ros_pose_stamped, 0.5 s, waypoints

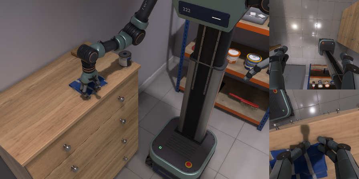R 508 -351 19, 6 -6 -100, 98 -17 7, 18, tips 0 -18 146, 12 17 147, -12 16 147. L 411 362 377, 0 0 -100, 0 -100 0, 126, tips 0 75 145, 12 -74 147, -12 -74 147. Camera 1059 356 854, -58 -45 -68, -60 80 -1
right_pose: {position: {x: 0.5084, y: -0.3505, z: 0.0192}, orientation: {x: 0.765, y: 0.642, z: 0.003, w: 0.040}}
right_gripper: {position: 0.0179}
right_thumb: {thumb_x: 0.0000, thumb_y: -0.0183, thumb_z: 0.1456}
right_index: {index_x: 0.0115, index_y: 0.0174, index_z: 0.1466}
right_middle: {middle_x: -0.0115, middle_y: 0.0161, middle_z: 0.1469}
left_pose: {position: {x: 0.4108, y: 0.3623, z: 0.3766}, orientation: {x: 1.000, y: 0.000, z: -0.001, w: 0.000}}
left_gripper: {position: 0.1261}
left_thumb: {thumb_x: 0.0000, thumb_y: 0.0752, thumb_z: 0.1454}
left_index: {index_x: 0.0115, index_y: -0.0741, index_z: 0.1465}
left_middle: {middle_x: -0.0115, middle_y: -0.0741, middle_z: 0.1465}

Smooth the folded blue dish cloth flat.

right_pose: {position: {x: 0.5093, y: -0.3512, z: 0.0157}, orientation: {x: 0.765, y: 0.642, z: 0.005, w: 0.041}}
right_gripper: {position: 0.0000}
right_thumb: {thumb_x: 0.0000, thumb_y: -0.0057, thumb_z: 0.1419}
right_index: {index_x: 0.0115, index_y: 0.0075, index_z: 0.1441}
right_middle: {middle_x: -0.0115, middle_y: 0.0060, middle_z: 0.1443}
left_pose: {position: {x: 0.4115, y: 0.3619, z: 0.3766}, orientation: {x: 1.000, y: 0.000, z: 0.000, w: 0.000}}
